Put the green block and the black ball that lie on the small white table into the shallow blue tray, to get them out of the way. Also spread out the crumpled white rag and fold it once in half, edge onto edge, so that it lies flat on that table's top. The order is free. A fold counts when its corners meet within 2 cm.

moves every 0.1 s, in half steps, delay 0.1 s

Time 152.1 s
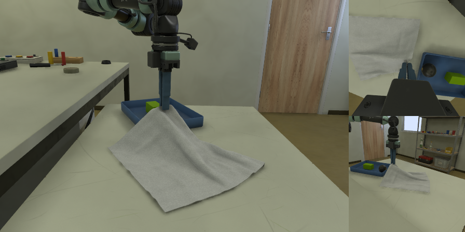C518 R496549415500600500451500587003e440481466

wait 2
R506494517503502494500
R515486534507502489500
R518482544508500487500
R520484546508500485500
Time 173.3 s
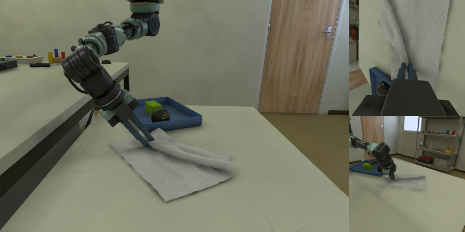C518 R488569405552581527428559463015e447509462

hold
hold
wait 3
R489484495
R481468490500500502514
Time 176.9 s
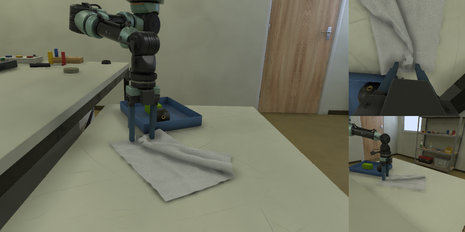C518 R481572417497600499411496454046e430495470

R489504495498498498500
R487502494
R487498494
R491492495
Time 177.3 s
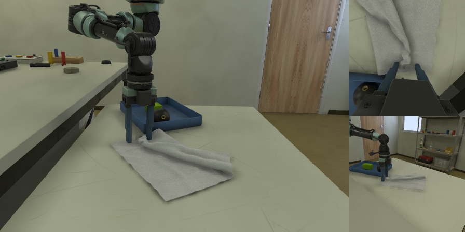C518 R478573416497600498412497453046e429495471

R494488497
R494486497
R496486497
R498492498
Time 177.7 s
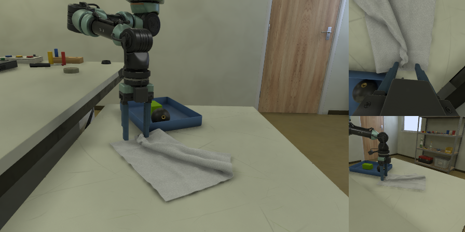C518 R477570415497600498412497453046e428494471

hold
hold
R496494499
R489488495502502502500
R487488494
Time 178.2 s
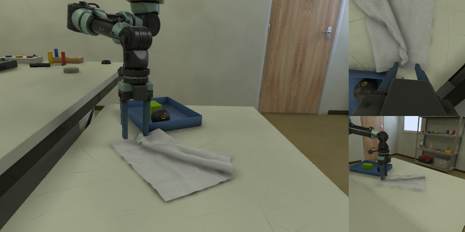C518 R477569415497600498412497453046e428493471

R487490494
R485494492
R485496492
R489498495
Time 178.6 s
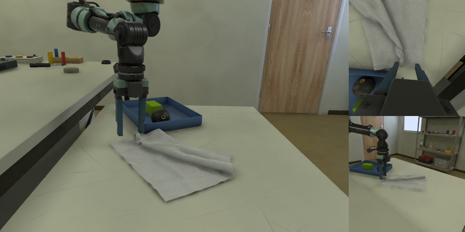C518 R473567413497600499411497454046e428493471

hold
hold
hold
R506502501498500500500
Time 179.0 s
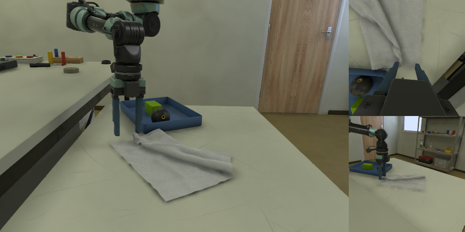C518 R472567413497600499411497454046e427493472

R510504503498500498491
R511506505
R509506505500500500487
R509506505e504496498
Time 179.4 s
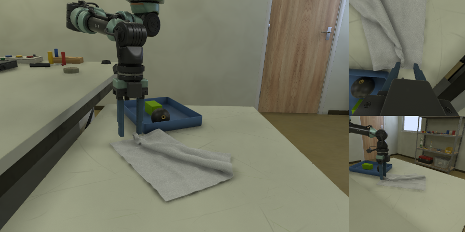C518 R474568414497600498411496454028e427493472

R509504505500500500492e504492498
R506502503e504496498
R506502503500500500493
hold
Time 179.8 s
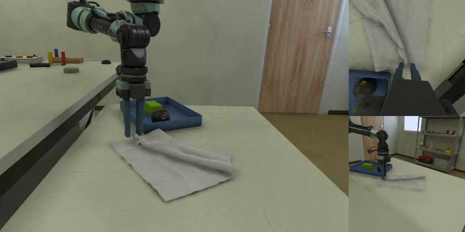C518 R476569415497600498411496454013e428493471

R502500502
R500500500500500500487
R500500500
hold
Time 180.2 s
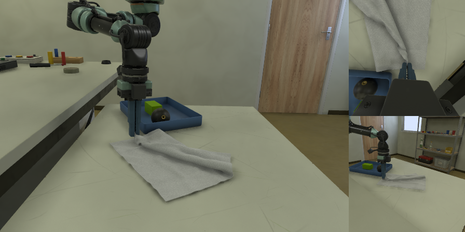C518 R476568415497600498411496454002e428492471

hold
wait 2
R506478503505500491500
R515452508510500483500
R526436513511500478500
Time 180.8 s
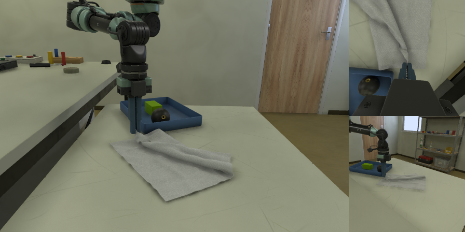C518 R478563416503600501411504454002e427492472

R539430517512500480500
R554438527503500496500e511470494
R569454533495498511500e528454486
R575472537490498519500
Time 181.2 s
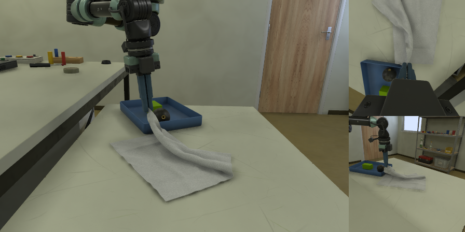C518 R489550421507600503412508454002e430485471

R576486539489500524500
R572504541485500528500
R570520541484500530500
R565530538482500533500e599482469
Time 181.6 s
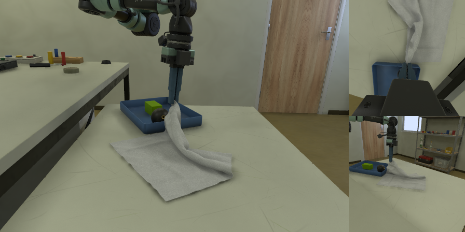C518 R506550430486599493413485454002e445479464

R559536535484500530500e609492472
R551544534485500526500e600508479
R544552529487500522500e591522484
R538554525489500522500e583532489
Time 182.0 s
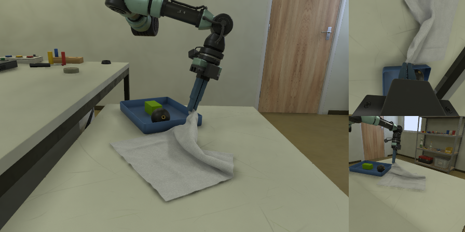C518 R517560437466592482418461457002e467480459

R533552524490500517500e580530496
R529544520494500513500
R522532515497500508500
R511518511
